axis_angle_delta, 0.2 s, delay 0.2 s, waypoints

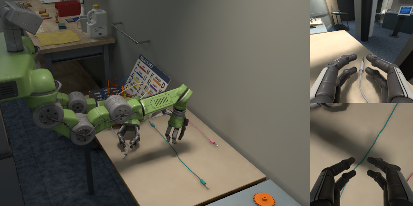R 657 -180 81, -6 10 -99, 86 51 0, 28, tips 19 -22 146, 18 22 147, -18 22 147, -18 -22 147. L 453 -76 48, -51 -78 -37, -84 54 0, 21, tips 18 18 146, 18 -18 147, -18 -18 147, -18 18 147. Base. Camera -60 -1360 1051, 40 78 -49, 89 -45 1

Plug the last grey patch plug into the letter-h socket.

right position: 0.0 0.1 0.0; gripper: 2.8; thumb: 0.0 0.1 0.0; index: 0.0 0.0 0.0; middle: 0.0 0.0 0.1; ring: 0.0 -0.1 0.0
left position: -0.4 -0.3 -2.2; rotation: 0.23 -0.51 0.83 0.2; gripper: 2.1; thumb: 0.0 0.0 0.1; index: 0.0 0.0 0.0; middle: 0.0 0.0 0.0; ring: 0.0 0.0 0.0
base: 0.0 -0.1 0.0
